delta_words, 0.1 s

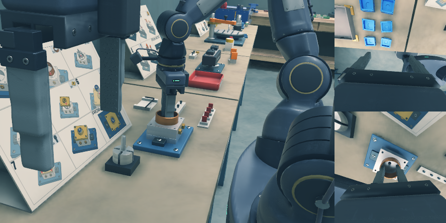R 22 328 821, 0 100 0, -25 0 97, 32. L -66 119 268, 0 100 0, 28 0 96, 110. Base. Camera 402, 2 36 93, 100 -7 0

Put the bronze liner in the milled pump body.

R down 6 open 10 L right 0 tipaway 0 B500500500
